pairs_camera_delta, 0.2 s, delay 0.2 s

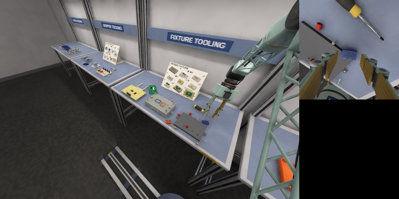R 490 119 809, -27 87 41, 95 31 -4, 63. Camera 1590, 0 -73 -68

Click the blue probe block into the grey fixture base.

position x=-9 y=+32 z=+7 rotation rx=+1.5 ry=+0.7 rz=-0.8
